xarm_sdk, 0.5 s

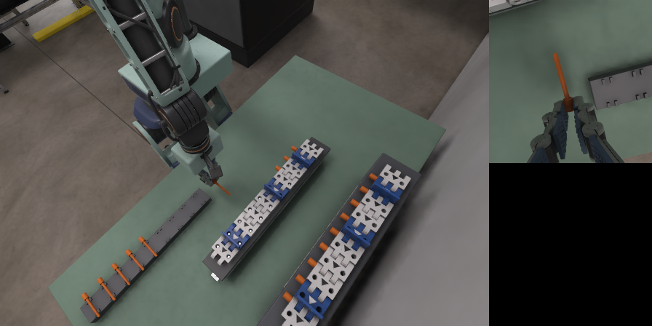R 299 -149 79, 0 -1 -100, 1 -100 1, 10. Base. Camera 598 -273 708, -36 30 -88, 74 66 -8
arm.set_servo_cartesian([299.0, -148.6, 78.5, 179.3, 0.2, 0.6])
arm.set_gripper_position(63)
base.move(0.0, 0.0, 0.0)

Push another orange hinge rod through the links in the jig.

arm.set_servo_cartesian([330.6, -53.6, 80.7, 180.0, 0.1, 0.6])
arm.set_gripper_position(0)
base.move(-0.2, -0.2, 0.0)
